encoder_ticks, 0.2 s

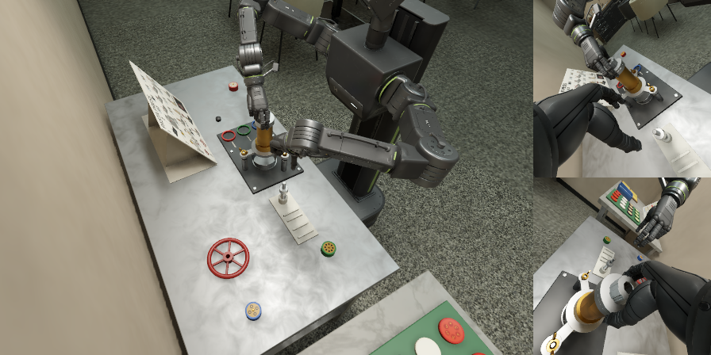R joints 121 36 -111 108 120 -45 -11, 462 -20 226, -1 0 -100, 29 96 0, 57, tips 12 5 105, 20 76 105, 5 73 105, -9 36 47, -18 35 43. L joints 110 54 -96 95 131 -74 -52, 488 177 248, 0 0 -100, 2 100 0, 66, tips 12 0 105, 20 -79 106, 5 -79 106, -8 -34 56, -18 -33 50. Torso joints 591. Base. Camera 816 653 916, -29 -53 -80, -88 48 0
3424,2459,784,3282,3412,1540,1928,57,12,5,105,20,76,105,5,73,105,-9,36,47,-18,35,43,3296,2661,950,3125,3538,1202,1457,66,12,0,105,20,-79,106,5,-79,106,-8,-34,56,-18,-33,50,591,0,0,2048

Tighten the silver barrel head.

3504,2442,707,3337,3311,1608,2172,43,16,28,103,18,65,105,5,64,104,-9,36,47,-18,35,43,3296,2662,950,3124,3538,1202,1456,66,12,0,105,20,-79,106,5,-79,106,-8,-34,56,-18,-33,50,591,0,0,2048
